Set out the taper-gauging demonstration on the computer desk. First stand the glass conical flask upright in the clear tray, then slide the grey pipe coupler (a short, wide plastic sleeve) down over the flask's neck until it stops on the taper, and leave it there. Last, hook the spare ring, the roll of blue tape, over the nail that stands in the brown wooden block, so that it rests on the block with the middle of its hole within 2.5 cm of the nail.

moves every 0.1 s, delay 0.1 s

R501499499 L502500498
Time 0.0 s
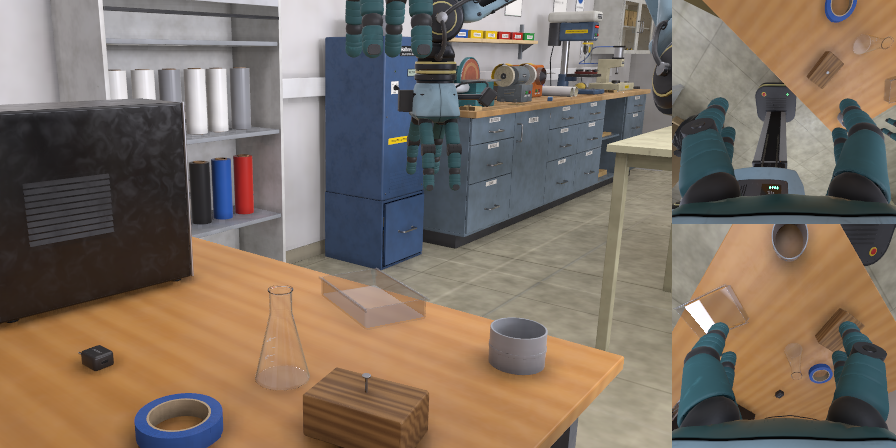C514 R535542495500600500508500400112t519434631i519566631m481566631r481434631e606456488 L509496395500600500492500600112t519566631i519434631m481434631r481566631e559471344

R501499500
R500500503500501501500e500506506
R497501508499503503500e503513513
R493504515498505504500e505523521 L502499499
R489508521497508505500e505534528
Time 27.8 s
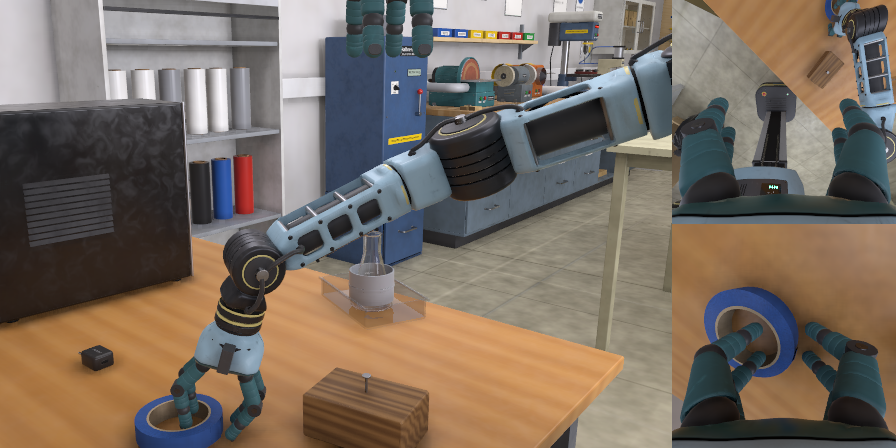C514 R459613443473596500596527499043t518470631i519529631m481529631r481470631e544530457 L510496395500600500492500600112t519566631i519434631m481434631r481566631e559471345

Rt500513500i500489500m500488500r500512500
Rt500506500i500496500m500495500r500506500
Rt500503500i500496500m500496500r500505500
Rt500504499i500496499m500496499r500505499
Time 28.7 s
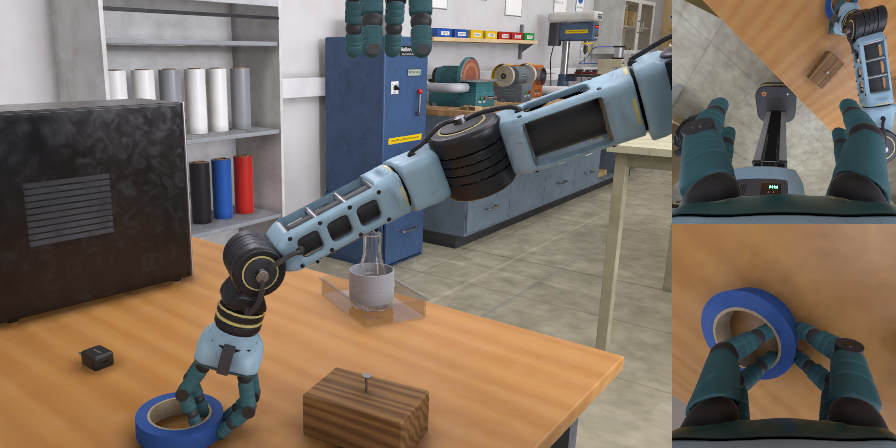C514 R459614444473596500596527499016t518486631i519518631m481517631r481484631e544530457 L509496395500600500492500600112t519566631i519434631m481434631r481566631e559471345

hold
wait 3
R503497499
hold
hold
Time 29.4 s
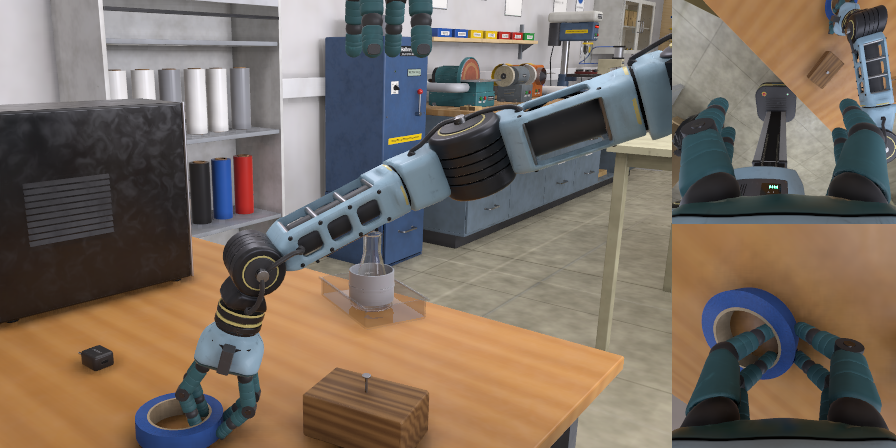C514 R459614443473596500596527499016t518485631i519518631m481517631r481484631e544530458 L509496395500600500492500600112t519566631i519434631m481434631r481566631e559471345

hold
hold
R502489499
R503478499
R505463499
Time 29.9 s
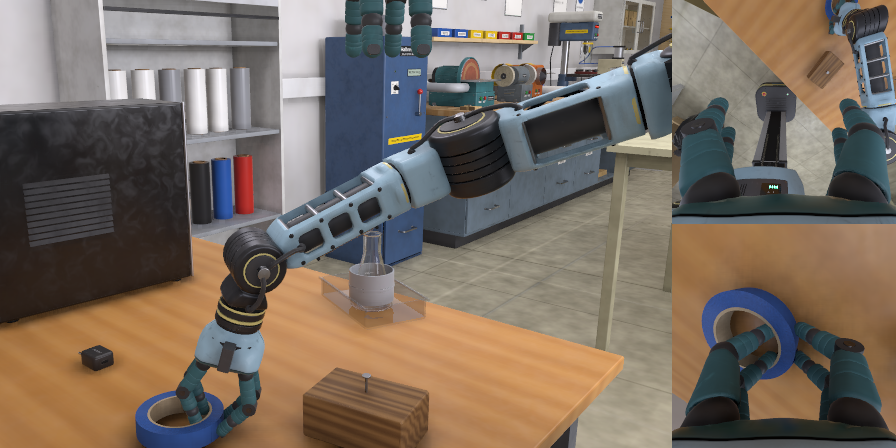C514 R459612443473596500596527499016t518485631i519518631m481517631r481484631e544529459 L509496395500600500492500600112t519566631i519434631m481434631r481566631e559471345

R509454500
R518449499500500499500t501507497i500487495m500487495r500512495
R529450499500500498500t501508497i500486494m500486494r500513495
R543458499t501509497i500485494m500485494r500514495e519473543
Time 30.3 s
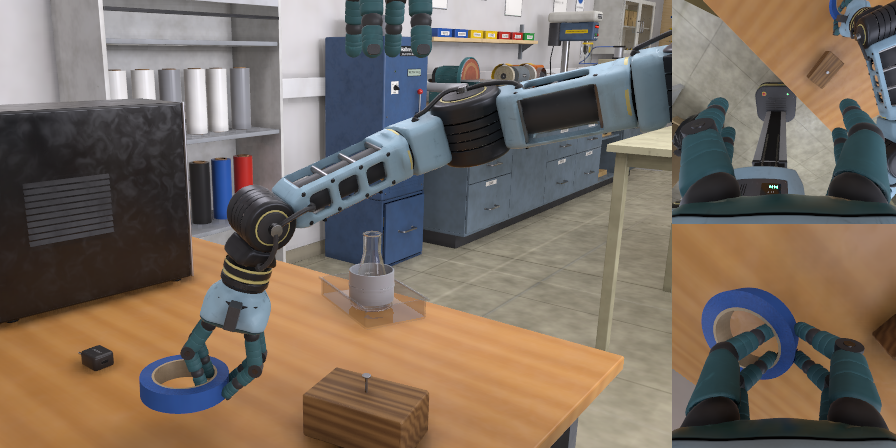C514 R463597443473596500596527499016t518485631i519518631m481517631r481484631e545521469 L509496395500600500492500600112t519566631i519434631m481434631r481566631e559471345

R554468499500500497500i500484494m500484494r500515494
R562478499t500510496i500483493m500483493r500516493
R564484498500500497500i500484493
R565488498500500497500m500484493
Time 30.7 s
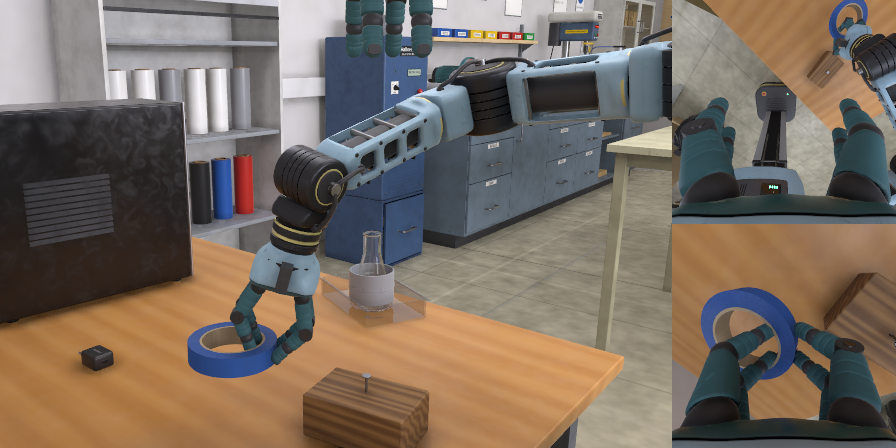C514 R480587443474597500597526498015t518485631i519517630m481516630r481484631e553513484 L509496395500600500492500600112t519566631i519434631m481434631r481566631e559471344

R566490498500500496500
R566491497
R566493497500499497500
R561498496500499497500
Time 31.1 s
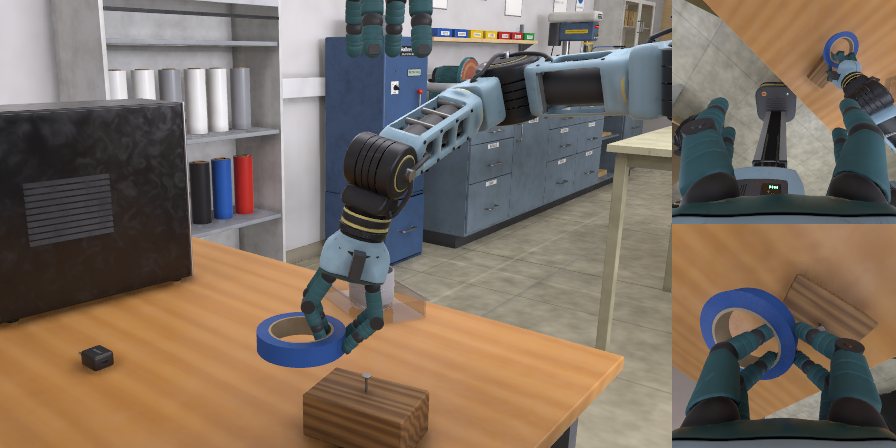C514 R502584443476597500597524498015t518486630i519517630m481516630r481485631e564511495 L509496395500600500492500600112t519566631i519434631m481434631r481566631e559471344

R553505496
R540511497i500483493m500483493r500516493
R527513498
R516510498
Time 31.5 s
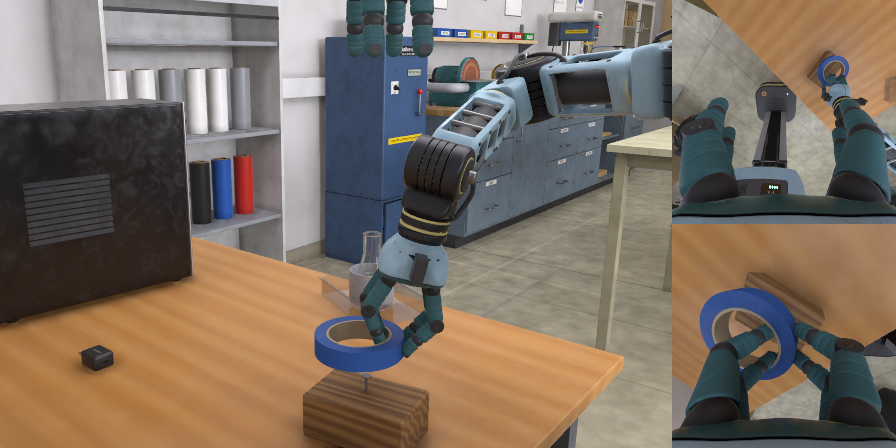C514 R519586442478598500598522499015t518486630i519517630m481516630r481485631e573511501 L510496395500600500492500600112t519566631i519434631m481434631r481566631e559471344

hold
R503501499500500499500
hold
hold
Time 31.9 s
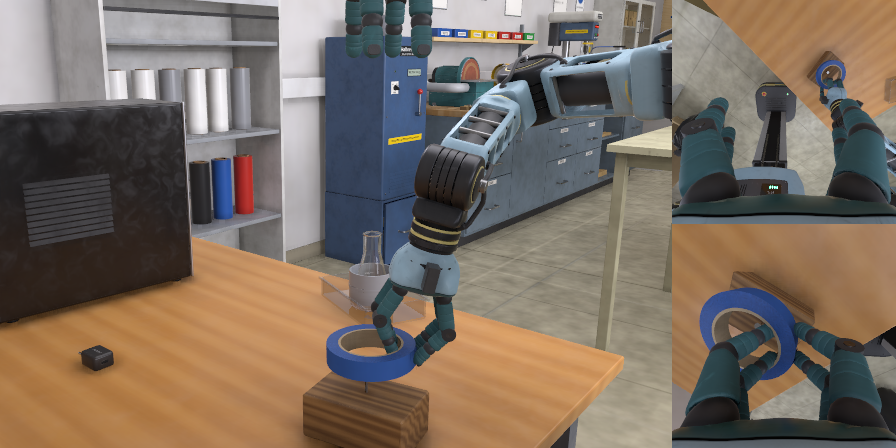C514 R521588442479598500598521499015t518486630i519517630m481516630r481485631e575512502 L509496395500600500492500600112t519566631i519434631m481434631r481566631e559471345

hold
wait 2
R501500499e498498499
R500500499
hold
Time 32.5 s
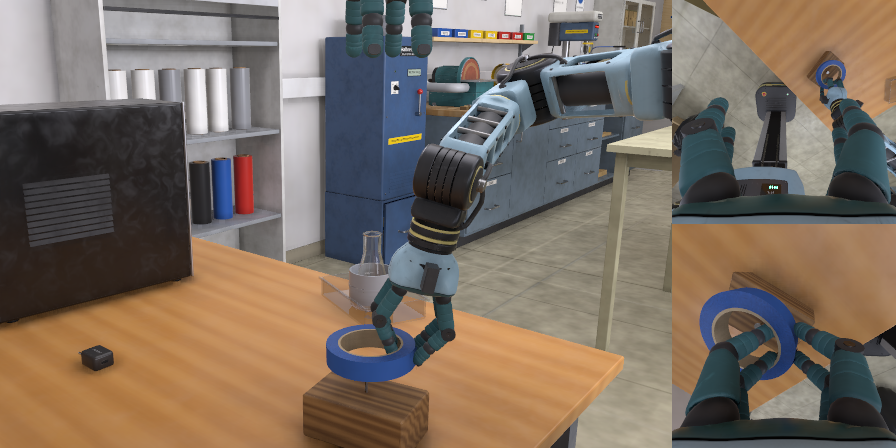C514 R521588442480598500598520499015t518486630i519517630m481516630r481485631e574512502 L509496395500600500492500600112t519566631i519434631m481434631r481566631e559471344

hold
hold
R502506499
R502514499
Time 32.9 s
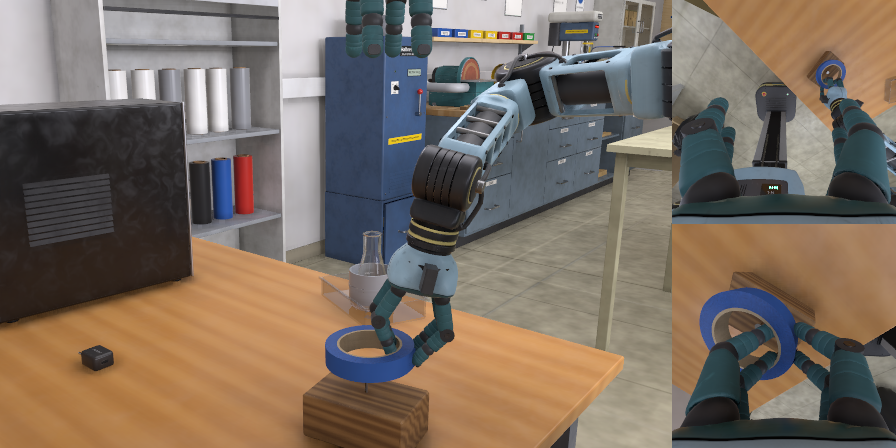C514 R521588442480598500598520499015t518486630i519517630m481516630r481485631e574511501 L509496395500600500492500600112t519566631i519434631m481434631r481566631e559471344

R501522499
R500524499500500501500
R501521499
R501515499
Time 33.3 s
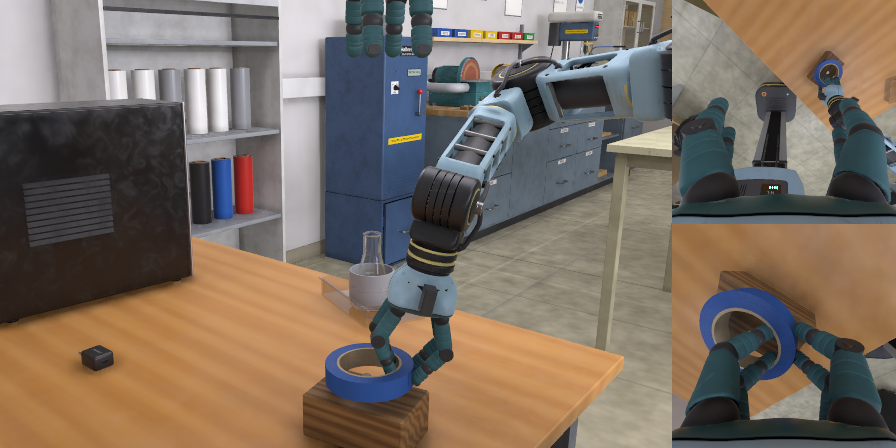C514 R521595442479598500598521499015t518486630i519517630m481516630r481485631e572513500 L509496395500600500492500600112t519566631i519434631m481434631r481566631e559471344

R501508499
R501503499
hold
hold
